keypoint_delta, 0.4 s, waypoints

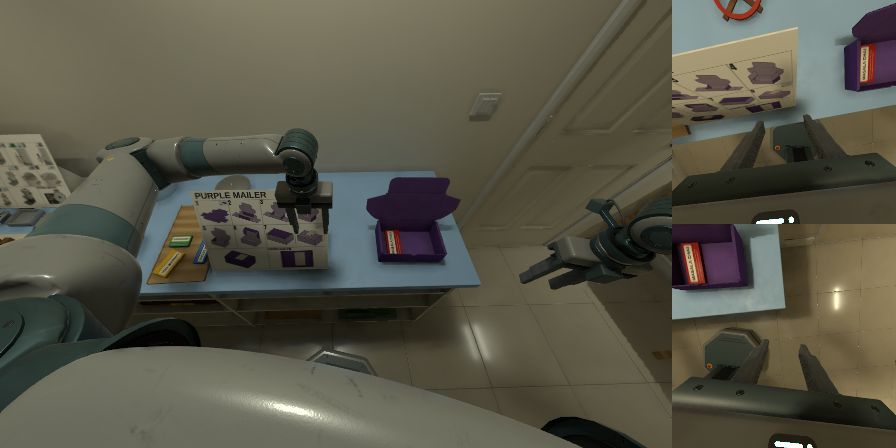R 499 527 209, 1 100 7, 98 0 -22, 56. L -72 527 366, 0 100 1, 100 0 -2, 72. Base. Head 12 54. Camera 765, 0 81 59, 100 0 0

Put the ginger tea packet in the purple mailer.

R499500500502500500502500500 L333498496506500501497501509 B500500500 E499500
